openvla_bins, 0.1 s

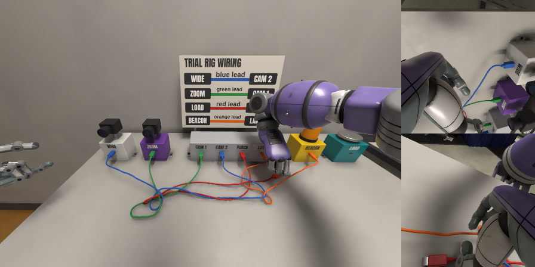R 252 119 439, 21 84 50, -7 52 -85, 10, tips 17 29 106, 18 65 108, 6 43 74, -10 40 66. L -391 55 322, 80 -29 52, 3 -85 -52, 26, tips 15 -19 124, 15 -76 125, 6 -44 74, -10 -40 66. Base. Camera 393, 0 -85 -52

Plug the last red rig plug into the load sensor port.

130 128 129 128 128 128 30 128 127 128 128 129 128 128 128 128 128 128 128 128 128 128 128 128 128 69 128 128 128 128 128 128 128 128 128 128 128 128 128 128 128
